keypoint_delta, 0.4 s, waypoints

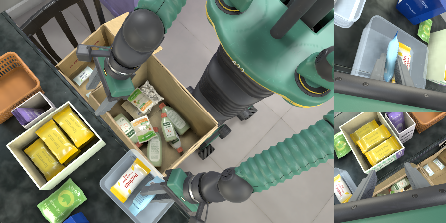R -127 610 211, -46 87 -19, -38 0 93, 64. L 15 719 -25, -67 73 -10, -63 -50 59, 21. Base. Camera 1816, 9 96 28, 100 -9 0

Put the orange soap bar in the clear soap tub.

R500500500 L501505501489491511513510488
